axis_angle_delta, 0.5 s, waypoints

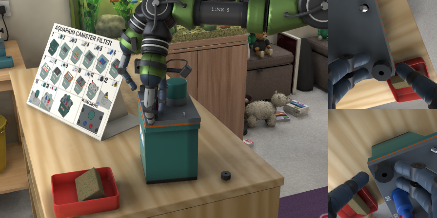R 730 -91 213, -10 8 -99, -98 17 11, 33, tips 0 -26 146, 12 24 146, -12 25 147. L 708 83 206, 1 -14 -99, 28 95 -13, 34, tips 0 27 146, 12 -25 147, -12 -25 147. Base. Camera 736 1124 672, -5 -91 -40, -100 6 -2

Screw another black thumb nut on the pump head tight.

right position: -0.1 -0.1 -0.3; rotation: -0.01 -0.03 1.00 12.7; gripper: 3.4; thumb: 0.0 0.0 0.0; index: 0.0 0.0 -0.1; middle: 0.0 0.0 0.0
left position: 0.2 0.1 0.3; rotation: 0.06 -0.04 1.00 12.7; gripper: 3.4; thumb: 0.0 -0.1 0.0; index: 0.0 0.0 0.0; middle: 0.0 0.0 0.0
base: 0.0 0.0 0.0
